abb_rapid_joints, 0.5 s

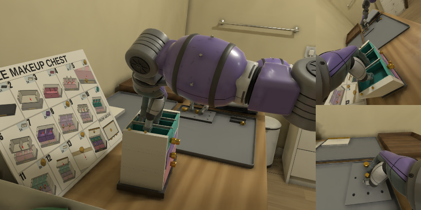R joints 84 62 -57 76 79 -36 41, 650 -365 28, 20 51 -84, 93 -38 0, 16, tips 15 25 124, 15 69 125, 6 43 74, -10 40 66. L joints 119 20 -68 31 105 -83 -80, 688 158 136, 12 1 -99, -7 100 0, 23, tips 15 -28 124, 21 -66 125, 4 -66 125, -13 -67 122. Torso joints 331. Base. Camera 499 814 426, 24 -92 -32, -95 -28 9
T_ROB_R: MoveAbsJ [83.9,62.2,-56.8,76.4,78.8,-36.2,41.0], vmax, fine, tool0;
T_ROB_R: g_MoveTo 15.8;
T_ROB_R: Set_thumb [15.3,25.3,124.2];
T_ROB_R: Set_index [15.3,68.9,125.5];
T_ROB_R: Set_middle [6.3,43.4,74.2];
T_ROB_R: Set_ring [-9.8,40.2,66.2];
T_ROB_L: MoveAbsJ [118.9,20.4,-67.6,30.8,104.7,-83.0,-79.8], vmax, fine, tool0;
T_ROB_L: g_MoveTo 23.4;
T_ROB_L: Set_thumb [14.8,-27.8,123.8];
T_ROB_L: Set_index [20.8,-66.3,125.4];
T_ROB_L: Set_middle [3.7,-66.0,124.8];
T_ROB_L: Set_ring [-12.6,-66.8,121.6];
Set_torso [331.4];
Set_base [0.0,0.0,0.0];

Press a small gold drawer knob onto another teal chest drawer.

T_ROB_R: MoveAbsJ [83.9,62.3,-56.7,76.3,79.1,-36.2,40.6], vmax, fine, tool0;
T_ROB_R: g_MoveTo 8.5;
T_ROB_R: Set_thumb [15.4,30.3,124.2];
T_ROB_R: Set_index [15.3,63.9,125.5];
T_ROB_R: Set_middle [6.0,43.5,74.7];
T_ROB_R: Set_ring [-9.8,40.2,66.3];
T_ROB_L: g_MoveTo 23.2;
T_ROB_L: Set_thumb [14.9,-27.9,123.9];
T_ROB_L: Set_index [20.7,-66.3,125.4];
T_ROB_L: Set_middle [3.6,-65.9,124.9];
T_ROB_L: Set_ring [-12.6,-66.9,121.6];
Set_base [0.2,-0.1,0.0];
